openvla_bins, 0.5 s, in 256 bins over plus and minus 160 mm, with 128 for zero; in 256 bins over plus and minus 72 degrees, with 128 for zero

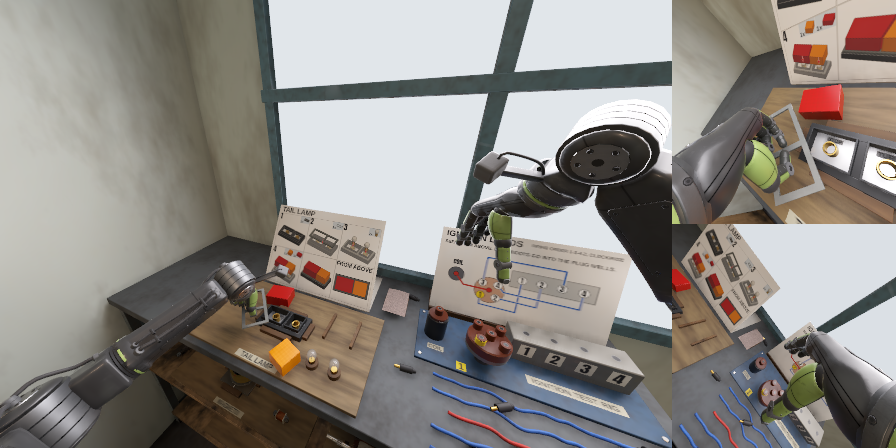R 257 56 399, 0 91 40, -1 -40 91, 96, tips 15 -12 123, 21 106 124, 4 106 125, -13 107 122, -28 104 102. L -242 251 652, 2 90 44, 43 39 -81, 0, tips 17 -35 106, 19 -54 108, 6 -44 67, -10 -41 60, -22 -41 54. Base. Camera 558, 0 -91 -41

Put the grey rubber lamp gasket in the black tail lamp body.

128 128 128 128 128 128 255 128 128 128 128 128 128 128 128 128 128 128 128 128 128 128 160 129 124 129 97 113 1 128 128 128 128 128 128 128 128 128 128 128 128 128 128 128 128 128 128
